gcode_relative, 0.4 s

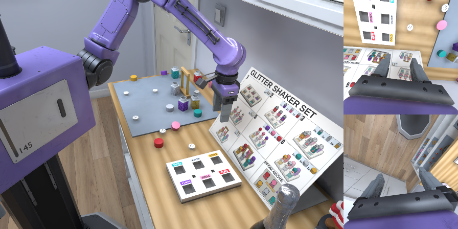R 336 -259 323, 0 0 -100, 0 100 0, 94. L 461 410 169, 0 0 -100, -71 71 0, 54. Base. Camera 672 -256 654, -42 69 -59, 85 52 1

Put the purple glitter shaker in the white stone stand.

T2 G91 G1 X-0.5 Y0.4 Z-0.4
M100 (base) -0.1 0.0 13.4
